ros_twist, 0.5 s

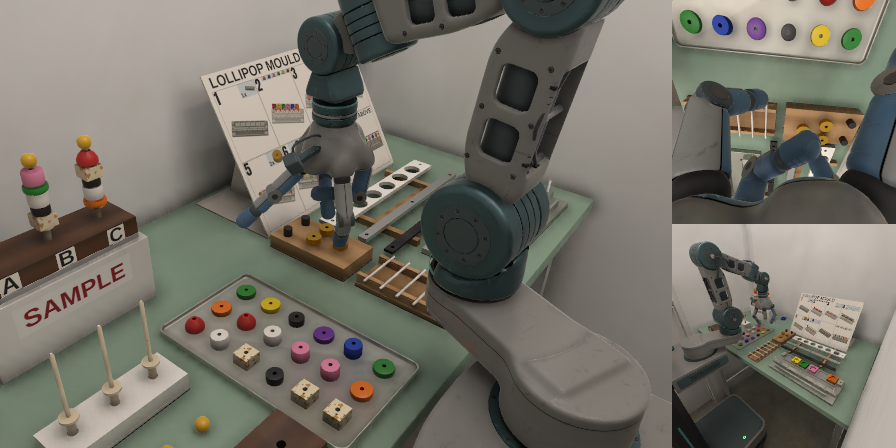R 443 -86 986, -2 -3 -100, 77 -63 0, 55, tips 0 -37 157, 129 0 133, 0 37 157, 23 0 99. Base. Camera 5 511 1434, 50 -69 -52, -79 -61 4

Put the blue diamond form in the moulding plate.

twist: {linear: {x: 0.032, y: 0.038, z: -0.007}, angular: {x: -0.04, y: 0.01, z: 0.72}}
gripper: {position: 0.055}
thumb: {thumb_x: 0.000, thumb_y: 0.000, thumb_z: 0.000}
index: {index_x: 0.000, index_y: 0.000, index_z: 0.000}
middle: {middle_x: 0.000, middle_y: 0.000, middle_z: 0.000}
ring: {ring_x: 0.000, ring_y: 0.000, ring_z: 0.000}
cmd_vel: {linear: {x: 0.000, y: 0.000}, angular: {z: 0.000}}
